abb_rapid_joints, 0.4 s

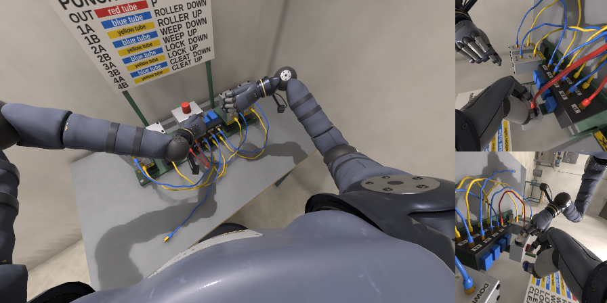R joints 31 38 -18 96 101 -74 -125, 564 -159 290, 68 53 -50, -61 79 0, 12, tips 15 28 124, 15 66 125, 7 44 75, -10 40 66, -21 39 60. L joints 95 17 -125 114 9 -64 49, 545 -1 222, 75 28 -60, -35 93 0, 3, tips 16 -32 125, 17 -56 125, 7 -45 63, -10 -43 56, -22 -41 51. Torso joints 852. Base. Camera 116 -21 698, 50 -16 -85, -30 -95 0
T_ROB_R: MoveAbsJ [31.4,38.2,-18.0,96.5,101.1,-74.3,-125.1], vmax, fine, tool0;
T_ROB_R: g_MoveTo 11.7;
T_ROB_R: Set_thumb [14.9,27.9,124.3];
T_ROB_R: Set_index [15.3,65.7,125.1];
T_ROB_R: Set_middle [6.7,43.6,74.5];
T_ROB_R: Set_ring [-9.6,39.9,65.7];
T_ROB_R: Set_little [-20.9,38.7,59.5];
T_ROB_L: MoveAbsJ [95.1,17.0,-124.6,114.1,9.2,-64.0,48.5], vmax, fine, tool0;
T_ROB_L: g_MoveTo 3.1;
T_ROB_L: Set_thumb [16.1,-32.3,124.5];
T_ROB_L: Set_index [16.8,-55.9,125.4];
T_ROB_L: Set_middle [6.8,-44.8,62.6];
T_ROB_L: Set_ring [-9.8,-42.8,55.6];
T_ROB_L: Set_little [-21.8,-41.5,50.9];
Set_torso [851.9];
Set_base [0.0,0.0,0.0];

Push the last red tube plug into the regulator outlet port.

T_ROB_R: g_MoveTo 11.3;
T_ROB_R: Set_thumb [15.5,27.7,124.2];
T_ROB_R: Set_index [15.4,65.9,125.5];
T_ROB_R: Set_middle [6.6,43.6,74.7];
T_ROB_R: Set_ring [-9.6,39.8,65.6];
T_ROB_R: Set_little [-20.7,38.6,59.5];
T_ROB_L: MoveAbsJ [95.1,17.1,-124.6,114.1,9.2,-64.1,48.5], vmax, fine, tool0;
T_ROB_L: g_MoveTo 11.6;
T_ROB_L: Set_thumb [15.8,-26.3,124.7];
T_ROB_L: Set_index [16.1,-63.0,125.4];
T_ROB_L: Set_middle [6.7,-44.8,63.0];
T_ROB_L: Set_ring [-10.7,-42.5,55.7];
T_ROB_L: Set_little [-21.1,-40.6,51.7];
